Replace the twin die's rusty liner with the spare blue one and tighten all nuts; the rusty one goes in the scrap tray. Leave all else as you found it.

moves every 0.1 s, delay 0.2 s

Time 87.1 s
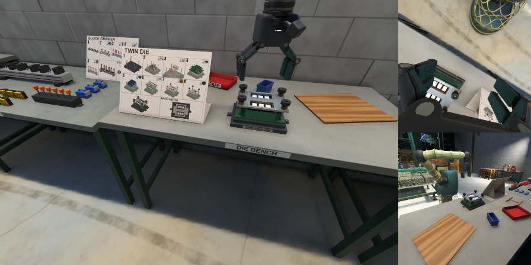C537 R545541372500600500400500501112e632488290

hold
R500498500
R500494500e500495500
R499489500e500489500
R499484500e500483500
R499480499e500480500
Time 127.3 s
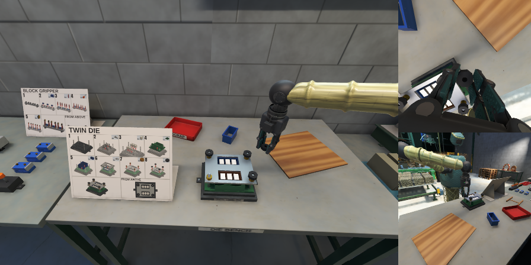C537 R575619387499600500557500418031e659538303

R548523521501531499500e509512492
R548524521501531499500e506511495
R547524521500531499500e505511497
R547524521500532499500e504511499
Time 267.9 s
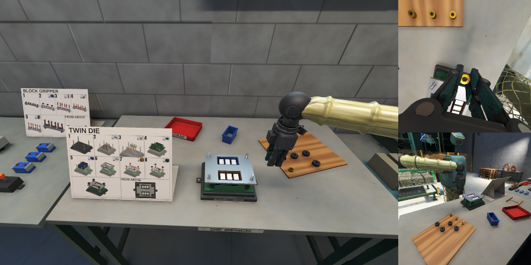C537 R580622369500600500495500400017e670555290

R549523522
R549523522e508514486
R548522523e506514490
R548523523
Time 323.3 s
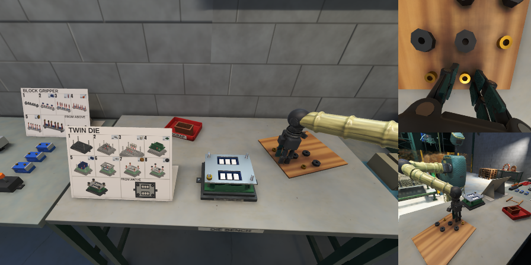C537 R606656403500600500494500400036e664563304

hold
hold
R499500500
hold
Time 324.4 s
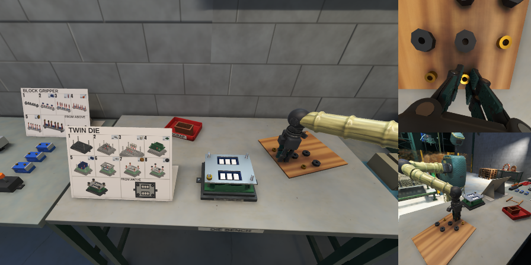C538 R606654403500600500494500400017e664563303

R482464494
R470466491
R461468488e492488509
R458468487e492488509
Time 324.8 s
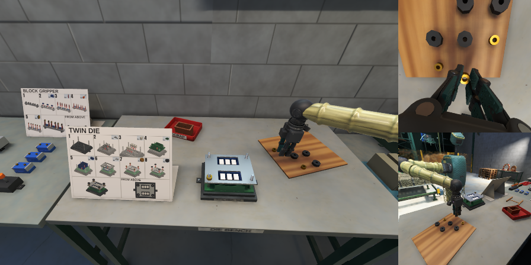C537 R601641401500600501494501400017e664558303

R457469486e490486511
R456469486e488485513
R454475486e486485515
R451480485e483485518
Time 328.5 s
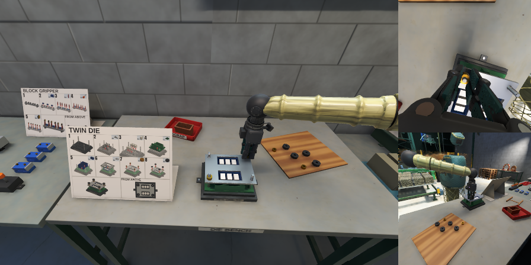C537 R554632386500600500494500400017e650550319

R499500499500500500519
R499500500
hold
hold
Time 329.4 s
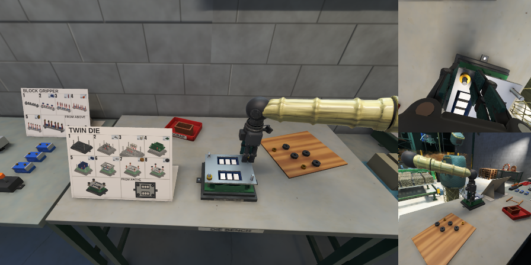C538 R554632386500600500494500400036e650550319

R505470503e502491494
R514474511e505495492
R525484519e506499492
R536496526e509504491
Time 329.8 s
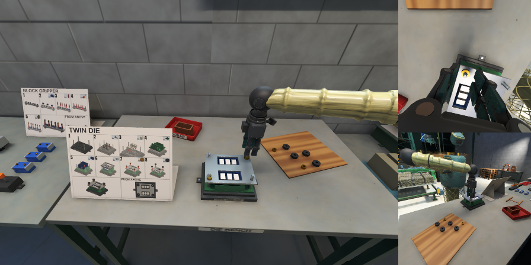C537 R557621388500600500494500400036e652546317

R542505531500500499503e510510492
R544514532
R542521531
R540528529
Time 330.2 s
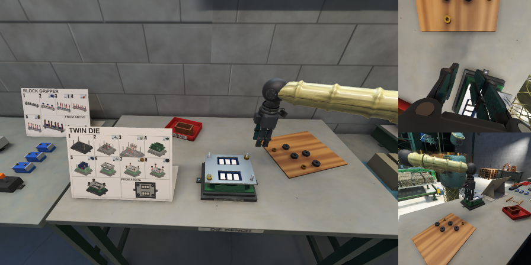C537 R574623400500600500494500400039e655549314

R538532528e503517501
R537534527
R535533526501500500500
R528527521
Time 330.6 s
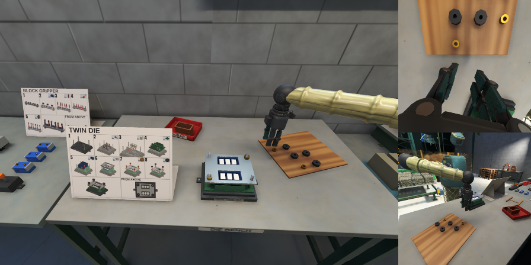C537 R593637414500600499494499400039e655555314

R520520515
R512512510
R507507506
R503503503
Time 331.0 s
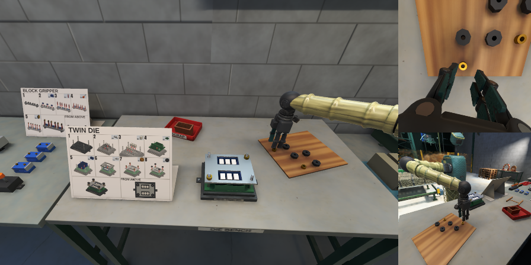C537 R601645419500600499494499400039e655559316

R501501501
R500500500
hold
hold
hold
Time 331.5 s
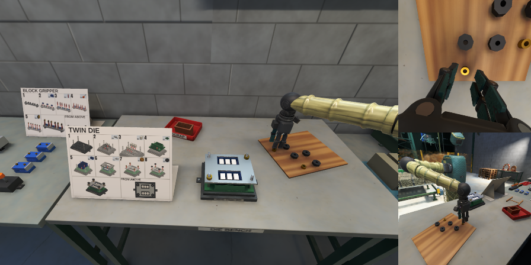C537 R602646420500600500494500400039e655559316

hold
R500504500e501505500
R500510500500500500497
R501518499
R500521499
R500518499
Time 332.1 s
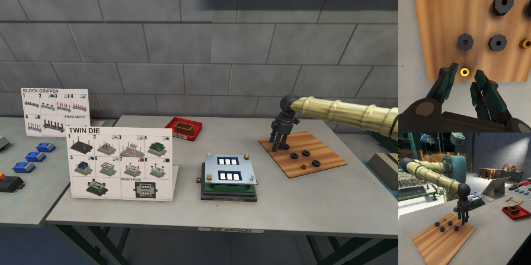C537 R602649420500600500494500400037e655562317

R500512500
R500505500
R499501500
R499499500500500500476
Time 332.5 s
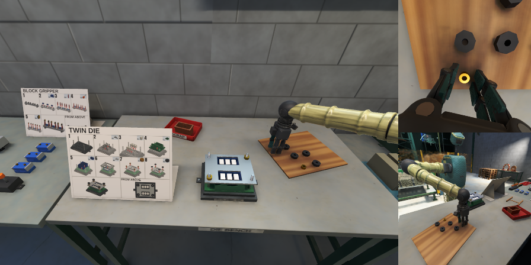C537 R603656420500600500494500400036e654563317

hold
hold
hold
hold
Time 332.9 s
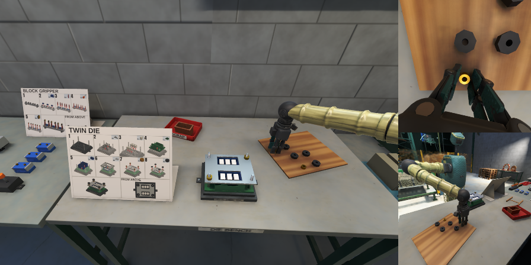C537 R603656420500600500494500400017e654563318

R499499499500500500494
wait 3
R500493500
R499485500e502498497
R496474499e502493496
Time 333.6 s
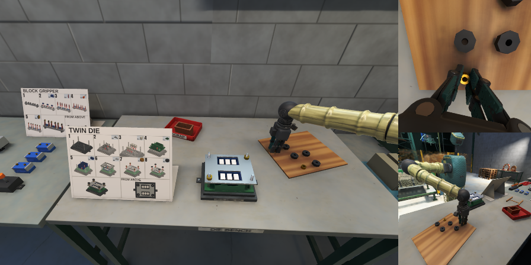C538 R603655420500600500494500400017e654563317

R491467496e501490497
R479464493
R467467488
R459470486
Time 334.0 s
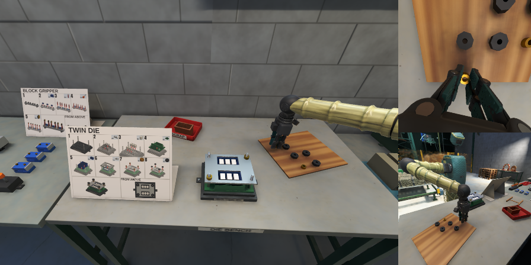C537 R598642419499600500494500400017e655559316

R456471485e492486506
R454470484500500500500e490487508
R454471483e489487509
R452474483e486485511
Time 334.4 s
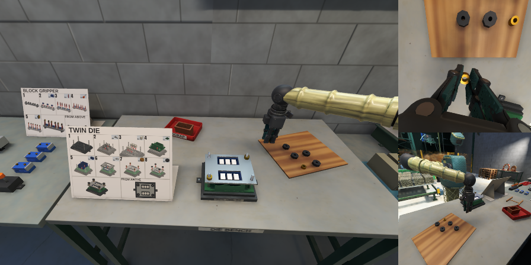C537 R583631413500600500494500400017e652552318

R450478483e483485514
R449484482e481488516
R448490482e479488517
R447496481e477491519
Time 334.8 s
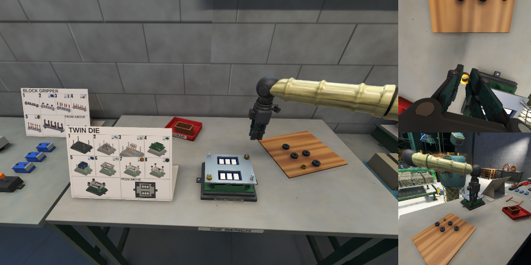C537 R559620406500600501494501400017e645546324

R447499481e475493520
R447501481e473493521
R447502481e471493521
R448501482e470494521
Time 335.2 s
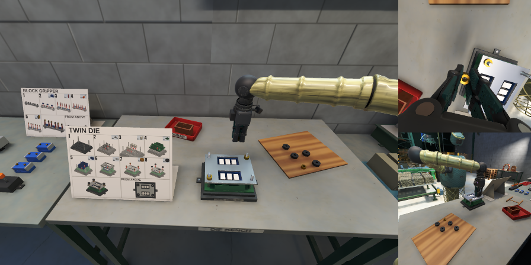C537 R539619399500600500494500400017e634542332

R451501483e471495519
R461500486e475495515
R472501490e481497511
R482500494e488499507
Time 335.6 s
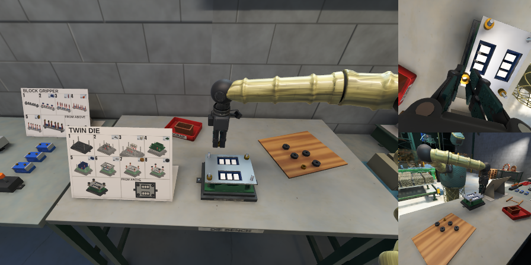C537 R518620392500600500494500400017e622539341

R490500496
R494500498
R497499499
hold
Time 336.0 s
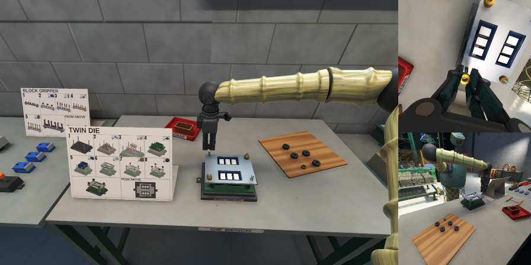C537 R511620390500600500494500400017e618539343

hold
R500500499
hold
R499500500
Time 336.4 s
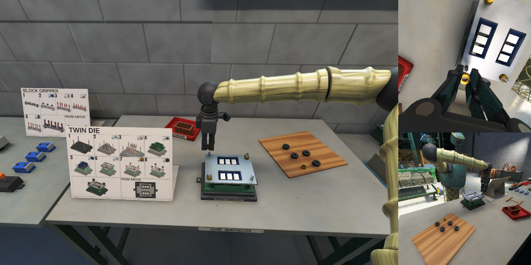C537 R510620389500600500494500400017e618539343

hold
hold
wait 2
R502504499
R505509498
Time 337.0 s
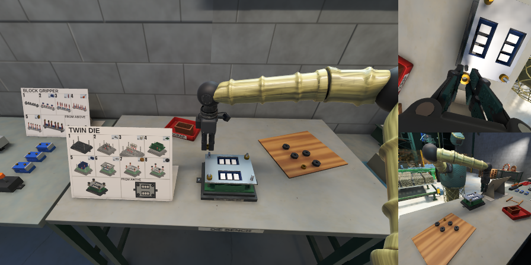C537 R510620389500600500494500400017e618539343

R505512498
R504511499
R501509500
R500507500e500506502
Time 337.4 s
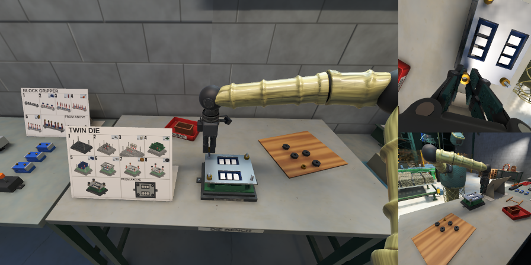C537 R512625389500600500494500400017e619540343

R499507499
R500506499
R500503500
hold
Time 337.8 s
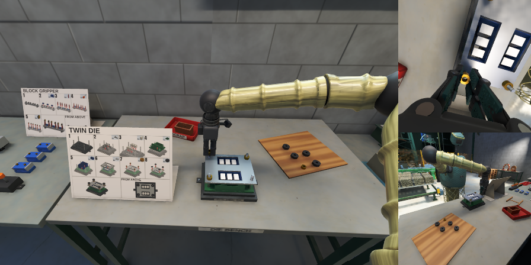C537 R512628389500600500494500400017e619542343

hold
R499505500
R499510500
R500513500
R500511500
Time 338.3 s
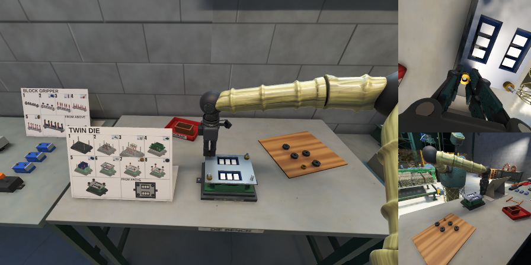C537 R512629389500600500494500400017e619543344

R500507499e499506502
R500502499500500500519
hold
hold
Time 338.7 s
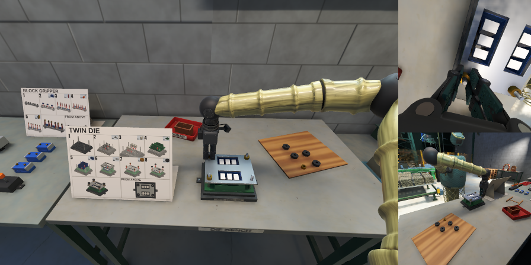C537 R512633389500600500494500400017e619545344

R499500500
hold
hold
hold
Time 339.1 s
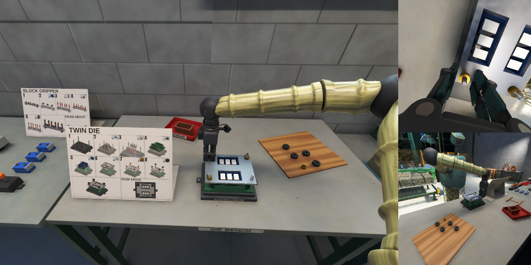C537 R512633389500600500494500400036e619545344

hold
R500493500
R500484500
R502474500e504489494
R507469500e508489491
